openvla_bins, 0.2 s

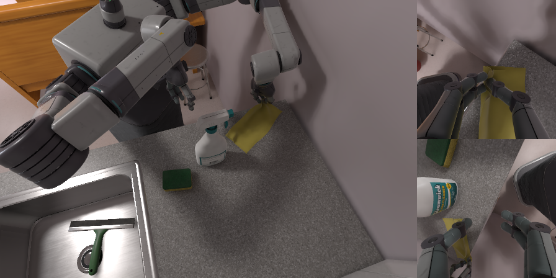R -81 -126 703, 18 62 76, -65 -51 57, 51, tips 0 -34 145, 12 34 147, -12 33 147. L 217 -159 823, 23 23 94, 73 60 -33, 0, tips 0 8 147, 12 -6 147, -12 -6 147. Camera 1602, -1 -47 -88

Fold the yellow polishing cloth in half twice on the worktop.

128 128 128 128 128 128 102 128 128 128 128 128 128 128 128 128 127 129 132 128 128 128 0 128 128 128 128 128 128 128 128 128
